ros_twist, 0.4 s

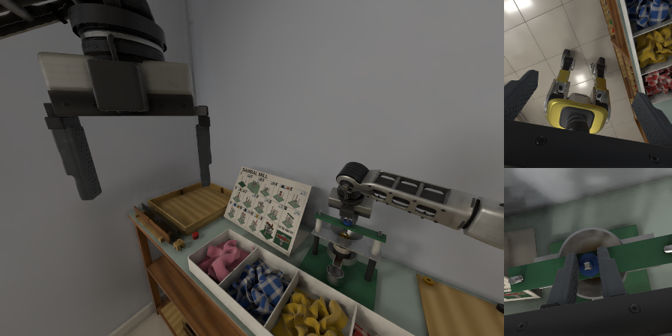R 501 -482 1056, 28 -41 -87, -83 -56 0, 23. L 341 31 1315, 0 0 -100, 0 -100 0, 110. Base. Camera 129 -28 1389, 91 -28 -30, -29 -96 0

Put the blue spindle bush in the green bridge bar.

right_twist: {linear: {x: 0.000, y: 0.000, z: -0.013}, angular: {x: 0.00, y: 0.00, z: 0.00}}
right_gripper: {position: 0.000}
left_twist: {linear: {x: 0.000, y: 0.000, z: 0.000}, angular: {x: 0.00, y: 0.00, z: 0.00}}
left_gripper: {position: 0.110}
cmd_vel: {linear: {x: 0.000, y: 0.000}, angular: {z: 0.000}}
